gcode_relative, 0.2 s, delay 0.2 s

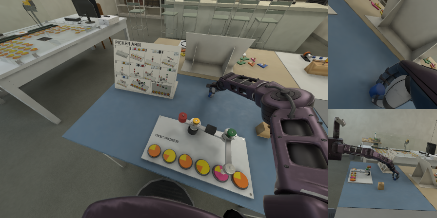R 700 -191 20, 0 0 -100, 100 0 0, 18, tips 13 23 105, 20 54 105, 5 52 106, -8 34 55, -18 33 49. Base. Camera 127 12 511, 62 12 -78, 19 -98 0

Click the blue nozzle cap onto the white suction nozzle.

G91 G1 X-0.1 Y0.4 Z11.5 A0.0 B0.0 C0.0 S2.9
M100 (thumb) -0.3 1.1 -0.4
M100 (index) -0.1 -1.2 -0.4
M100 (middle) 0.0 -1.7 -0.6
M100 (ring) 0.1 0.0 -1.4
M100 (little) -0.5 -0.1 -1.4
